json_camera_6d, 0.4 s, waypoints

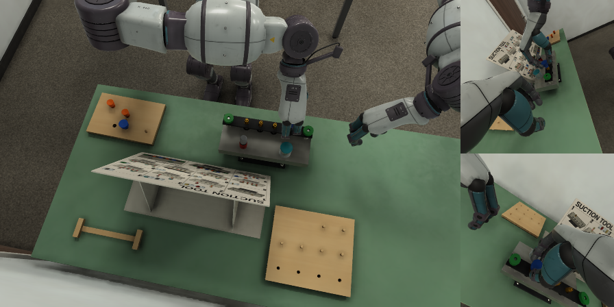R 172 -86 912, 7 32 95, -18 94 -30, 17, tips 22 37 153, 35 74 155, 9 75 154. L 372 -52 881, 3 36 93, 97 -23 5, 29, tips 21 -33 153, 33 -82 155, 9 -83 154. Base. Camera 1772, -3 -36 -93
{"right": {"position": [0.172, -0.086, 0.912], "rotation": [0.980, 0.150, -0.128, -0.183, 0.936, -0.300], "gripper": 0.017, "thumb": [0.022, 0.037, 0.153], "index": [0.035, 0.074, 0.155], "middle": [0.009, 0.075, 0.154]}, "left": {"position": [0.372, -0.052, 0.881], "rotation": [-0.238, -0.904, 0.356, 0.971, -0.234, 0.054], "gripper": 0.029, "thumb": [0.021, -0.033, 0.153], "index": [0.033, -0.082, 0.155], "middle": [0.009, -0.083, 0.154]}, "base": [0.000, 0.000, 0.000]}

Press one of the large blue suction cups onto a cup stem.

{"right": {"position": [0.172, -0.087, 0.909], "rotation": [0.980, 0.150, -0.129, -0.183, 0.936, -0.300], "gripper": 0.002, "thumb": [0.025, 0.066, 0.143], "index": [0.032, 0.060, 0.149], "middle": [0.008, 0.060, 0.148]}, "left": {"position": [0.372, -0.052, 0.881], "rotation": [-0.238, -0.904, 0.356, 0.971, -0.234, 0.054], "gripper": 0.029, "thumb": [0.022, -0.033, 0.153], "index": [0.033, -0.082, 0.155], "middle": [0.009, -0.083, 0.154]}, "base": [0.000, 0.000, 0.000]}
